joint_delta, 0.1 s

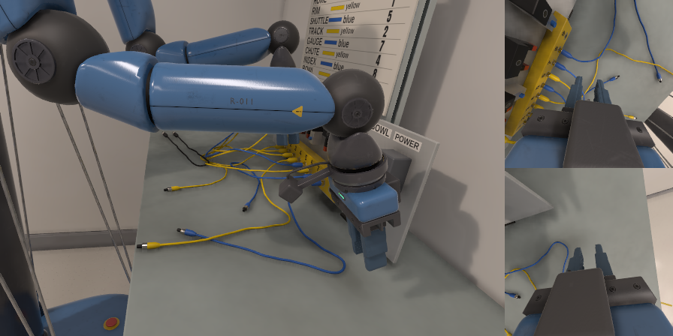R joints 3 18 77 5 -73 -12, 632 -224 104, 38 6 -92, 16 -99 0, 25. L joints -8 13 96 12 -96 -44, 545 102 162, 18 -23 -96, -82 -58 -1, 26. Torso joints 789. Base. Camera 430 -582 362, 6 92 -38, 99 -1 12

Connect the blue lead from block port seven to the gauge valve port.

L489492493510486420500 B500500500
